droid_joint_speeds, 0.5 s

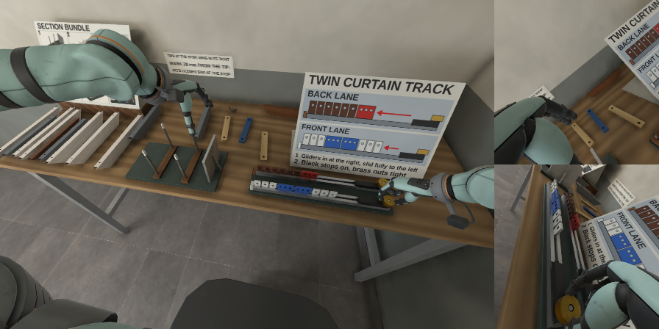R joints 47 84 -61 105 112 -40 -19, 458 -314 51, 0 0 -100, 63 77 0, 10, tips 2 24 104, 22 56 105, 6 37 59. L joints 82 87 -64 129 89 -68 89, 469 203 262, 7 -22 -97, -99 8 -9, 81, tips 13 10 103, 18 -87 105, 4 -89 105. Torso joints 269. Base. Head 12 46. Camera 122 15 551, 61 14 -78, 20 -98 -2

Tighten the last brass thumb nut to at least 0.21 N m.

[0.00, 0.00, 0.00, 0.00, 0.00, 0.00, 0.00, 1.00, 0.007, -0.004, -0.002, -0.008, 0.005, 0.002, 0.000, 0.000, 0.000, 0.00, 0.00, 0.00, 0.00, 0.00, 0.00, 0.00, 0.00, 0.000, 0.000, 0.000, 0.000, 0.000, 0.000, 0.000, 0.000, 0.000, 0.000, 0.000, 0.000, 0.000, 0.00, 0.00]
